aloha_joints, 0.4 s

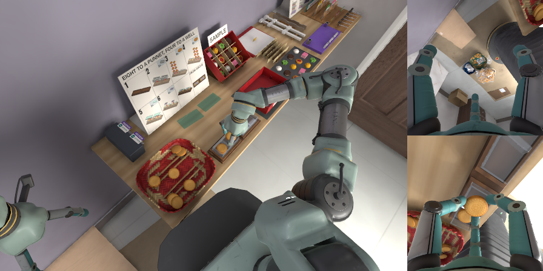R joints 103 65 -122 123 -125 80 27, 407 -340 61, 9 -2 -100, -98 -18 -9, 42, tips 0 -27 146, 27 15 147, -24 14 146. L joints 120 62 -96 121 -111 125 -74, 378 303 294, 0 0 -100, 0 -100 0, 142, tips 0 82 147, 71 -41 147, -71 -41 147. Torso joints 307. Base. Camera 109 100 873, 38 -37 -85, -63 -77 5
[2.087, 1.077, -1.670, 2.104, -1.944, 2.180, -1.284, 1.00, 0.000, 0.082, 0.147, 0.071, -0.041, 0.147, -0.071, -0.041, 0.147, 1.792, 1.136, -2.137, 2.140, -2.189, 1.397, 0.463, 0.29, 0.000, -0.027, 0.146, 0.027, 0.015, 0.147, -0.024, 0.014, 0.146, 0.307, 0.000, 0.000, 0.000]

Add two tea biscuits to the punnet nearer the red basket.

[2.087, 1.077, -1.670, 2.104, -1.944, 2.180, -1.284, 1.00, 0.000, 0.082, 0.147, 0.071, -0.041, 0.147, -0.071, -0.041, 0.147, 1.792, 1.136, -2.137, 2.140, -2.189, 1.397, 0.463, 0.35, 0.000, -0.032, 0.147, 0.031, 0.018, 0.147, -0.029, 0.016, 0.147, 0.307, 0.000, 0.000, 0.000]
